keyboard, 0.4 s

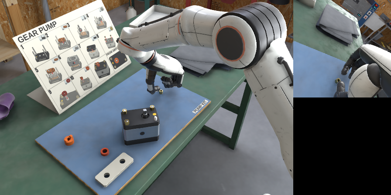R 57 677 850, 0 100 0, 83 0 56, 9, tips 24 45 154, 25 89 156, 9 62 105, -14 57 94, -30 56 85. Base. Camera 708, 0 64 77, 100 0 0

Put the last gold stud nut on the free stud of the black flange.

> a1 f18 s1 x1
